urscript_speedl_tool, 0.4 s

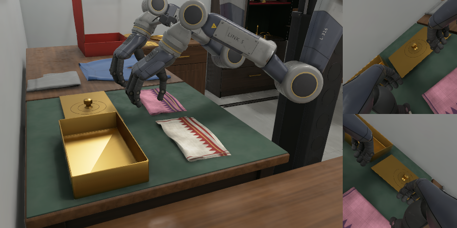R -115 290 895, 11 99 -4, -84 6 -55, 43, tips 15 18 124, 21 76 126, 4 76 126, -13 76 122, -27 79 109. L -55 290 750, 4 99 11, 97 -6 22, 43, tips 15 -18 124, 21 -76 125, 4 -76 125, -13 -77 121, -28 -79 109. Base. Camera 359, 1 41 91, 100 -1 0

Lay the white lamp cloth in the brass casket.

speedl(in_tool([0.144, 0.007, -0.001, -0.06, 0.04, -0.03]), a=5) # right
rq_move(123) # right
set_thumb([0.000, -0.010, 0.000]) # right
set_index([0.000, 0.005, 0.000]) # right
set_middle([0.000, 0.005, 0.000]) # right
set_ring([0.000, 0.005, 0.000]) # right
set_little([0.000, 0.005, 0.000]) # right
speedl(in_tool([-0.124, 0.039, -0.014, 0.08, 0.06, 0.05]), a=5) # left
rq_move(123) # left
set_thumb([-0.001, 0.009, 0.000]) # left
set_index([0.000, -0.005, 0.000]) # left
set_middle([0.000, -0.008, 0.000]) # left
set_ring([0.000, -0.005, 0.000]) # left
set_little([0.000, -0.005, 0.000]) # left
set_base([0.000, 0.000, 0.000])
